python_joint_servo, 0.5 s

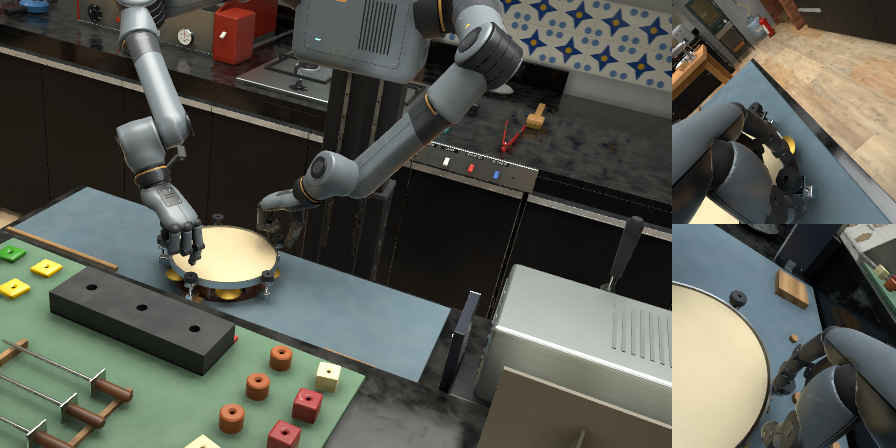R joints 52 58 -77 92 95 -31 -33, 574 -155 95, 0 2 -100, 42 91 2, 20, tips 16 21 123, 26 71 125, 6 44 75, -13 40 66. L joints 84 36 -130 104 23 5 42, 385 -30 73, 0 -2 -100, 18 98 -2, 17, tips 17 -23 123, 26 -69 125, 6 -44 75, -13 -40 67. Torso joints 939. Base. Camera 1590 373 815, -85 -20 -48, -30 94 14
right.servo_j([0.913, 1.008, -1.341, 1.602, 1.664, -0.542, -0.582])
right.gripper.move(0.020)
right.move_thumb(0.016, 0.021, 0.123)
right.move_index(0.026, 0.071, 0.125)
right.move_middle(0.006, 0.044, 0.075)
right.move_ring(-0.013, 0.040, 0.066)
left.servo_j([1.467, 0.631, -2.261, 1.810, 0.404, 0.087, 0.725])
left.gripper.move(0.017)
left.move_thumb(0.017, -0.023, 0.123)
left.move_index(0.026, -0.069, 0.125)
left.move_middle(0.006, -0.044, 0.075)
left.move_ring(-0.013, -0.040, 0.067)
torso.move(0.939)
base.move(0.000, 0.000, 0.000)

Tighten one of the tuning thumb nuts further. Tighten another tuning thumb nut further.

right.servo_j([0.958, 0.738, -1.195, 1.209, 1.923, -0.900, -1.168])
right.move_index(0.025, 0.071, 0.125)
right.move_middle(0.006, 0.043, 0.074)
left.servo_j([1.466, 0.631, -2.260, 1.813, 0.403, 0.084, 0.725])
left.gripper.move(0.004)
left.move_thumb(0.017, -0.033, 0.123)
left.move_index(0.024, -0.059, 0.125)
left.move_ring(-0.013, -0.040, 0.066)
